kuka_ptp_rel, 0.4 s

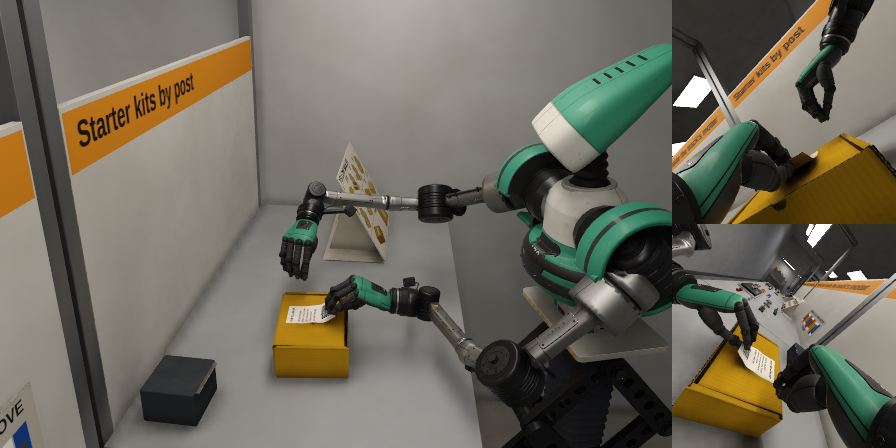R joints 55 45 -35 67 110 -74 -71, 584 -245 134, 15 35 -93, 27 89 38, 0, tips 15 44 123, 22 51 125, 4 49 124, -12 51 121, -28 53 109. L joints 50 5 -87 88 -50 -76 94, 524 -142 102, 84 -10 -53, -53 6 -85, 0, tips 15 -41 123, 20 -51 125, 4 -52 125, -12 -47 121, -28 -49 109. Torso joints 298. Base. Camera 648 1073 809, -10 -92 -38, -99 11 0

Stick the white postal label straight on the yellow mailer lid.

R: PTP_REL {A1 3.12, A2 -6.48, A3 -2.32, A4 -3.38, A5 -1.67, A6 -3.05, A7 -2.33}
